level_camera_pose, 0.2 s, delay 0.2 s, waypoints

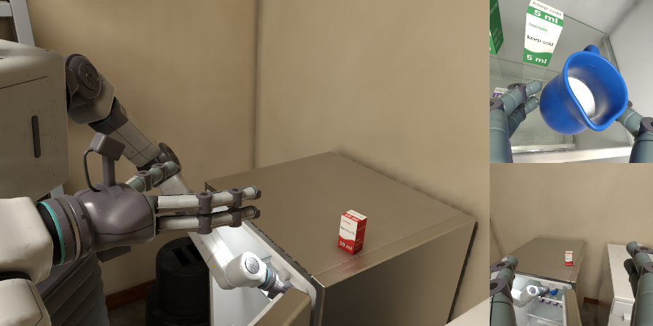R -48 207 414, 70 7 71, 71 -4 -70, 126, tips 0 -75 146, 12 74 147, -12 74 147. L 195 804 875, 81 57 16, 42 -37 -82, 76, tips 0 48 145, 12 -43 147, -12 -48 147. Camera 1370, 0 39 92, 100 -1 0
R488552353570507571571496430126t500500500i500500500m500500500 L549701469581557516542463418076t500500500i500500500m500500500

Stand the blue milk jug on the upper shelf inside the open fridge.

R488552354570507571571496430126 L546701469581557516542463418089t500508500i500488500m500493500
